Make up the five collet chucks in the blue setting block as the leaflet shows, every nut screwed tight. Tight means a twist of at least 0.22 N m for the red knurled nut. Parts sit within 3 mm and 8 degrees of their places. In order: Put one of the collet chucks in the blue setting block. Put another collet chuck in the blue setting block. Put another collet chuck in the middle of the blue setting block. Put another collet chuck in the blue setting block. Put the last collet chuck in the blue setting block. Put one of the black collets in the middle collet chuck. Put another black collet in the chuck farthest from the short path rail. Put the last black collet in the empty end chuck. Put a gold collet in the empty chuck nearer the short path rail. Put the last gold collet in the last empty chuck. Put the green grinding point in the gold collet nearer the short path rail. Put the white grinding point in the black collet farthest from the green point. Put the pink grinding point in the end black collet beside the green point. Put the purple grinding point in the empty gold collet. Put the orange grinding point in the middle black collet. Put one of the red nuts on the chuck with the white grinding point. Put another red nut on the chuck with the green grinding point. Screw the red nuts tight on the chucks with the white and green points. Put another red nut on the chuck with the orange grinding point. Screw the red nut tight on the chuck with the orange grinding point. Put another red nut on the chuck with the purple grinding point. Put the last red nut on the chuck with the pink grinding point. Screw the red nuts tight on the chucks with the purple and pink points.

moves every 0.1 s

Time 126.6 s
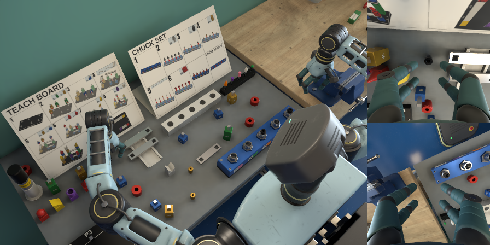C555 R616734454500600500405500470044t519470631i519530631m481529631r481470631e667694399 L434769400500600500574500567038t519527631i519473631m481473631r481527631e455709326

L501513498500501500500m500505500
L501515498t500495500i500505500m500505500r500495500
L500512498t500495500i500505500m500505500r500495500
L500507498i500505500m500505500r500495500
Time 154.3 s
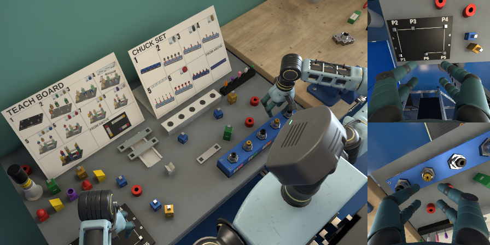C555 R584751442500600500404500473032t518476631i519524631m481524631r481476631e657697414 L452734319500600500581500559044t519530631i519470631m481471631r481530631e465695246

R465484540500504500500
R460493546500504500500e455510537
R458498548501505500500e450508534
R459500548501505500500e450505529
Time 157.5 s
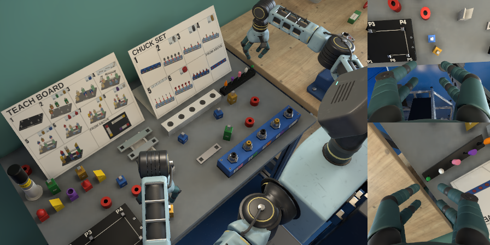C555 R574752515500600500401500488032t518476631i519524631m481524631r481476631e630702462 L483734344501600500581500559044t519530631i519470631m481471631r481530631e496695271

hold
hold
hold
hold
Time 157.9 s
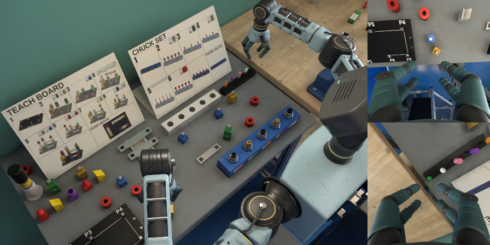C555 R575753516500600500401500488032t518476631i519524631m481524631r481476631e630702462 L483734345500600500581500559044t519530631i519470631m481471631r481530631e496695271

hold
hold
hold
R501506499
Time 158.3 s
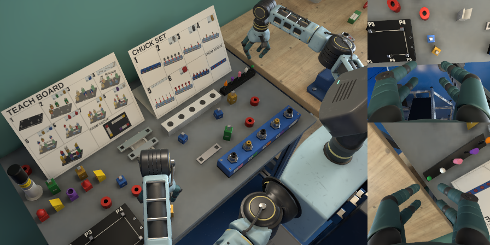C555 R575753516500600500401500488032t518476631i519524631m481524631r481476631e630702462 L483734345500600500581500559044t519530631i519470631m481471631r481530631e496695271

R501513499
R500518499
R500517500
R501511500
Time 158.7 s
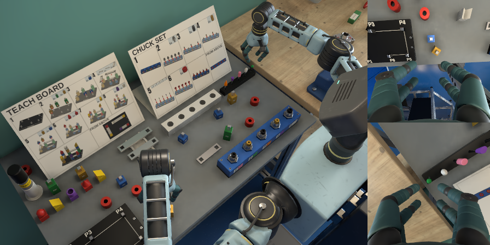C555 R575759516500600500401500488032t518476631i519524631m481524631r481476631e630705462 L483734345500600500581500559044t519530631i519470631m481471631r481530631e496695271

R501505499
R501501499
hold
hold
R501506499t500505500i500495500m500495500r500504500
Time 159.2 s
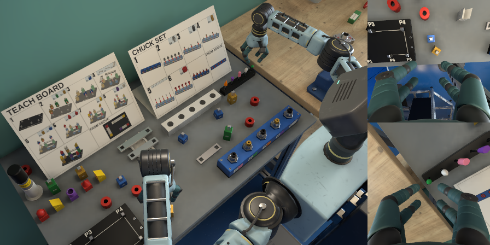C555 R575759516500600500401500488032t518476631i519524631m481524631r481476631e630705462 L483734345500600500581500559044t519530631i519470631m481471631r481530631e496695271

R500513499
R500519499i500495500r500504500
R501519499t500505500i500495500m500495500r500504500
R501513500t500505500i500495500m500495500r500504500
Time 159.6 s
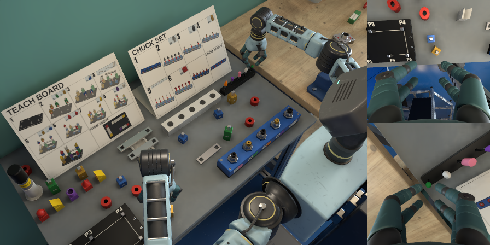C555 R574765516500600500401500488021t518481631i519519631m481519631r481480631e629708462 L483734345500600500581500559044t519530631i519470631m481471631r481530631e496695271

Ri500495500r500504500
Rt500505500i500495500m500495500r500504500
Rt500505500i500495500m500495500r500504500
Rt500505500i500495500r500504500
